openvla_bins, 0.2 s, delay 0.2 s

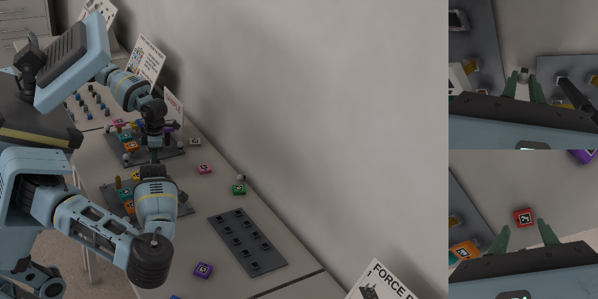R -207 249 1525, -6 84 55, 35 53 -77, 57. L -257 40 1872, -8 83 55, 22 55 -81, 24. Base. Camera 1114, 6 -83 -55

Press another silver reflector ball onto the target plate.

128 128 128 128 128 128 133 125 129 127 129 121 124 48 128 128 128
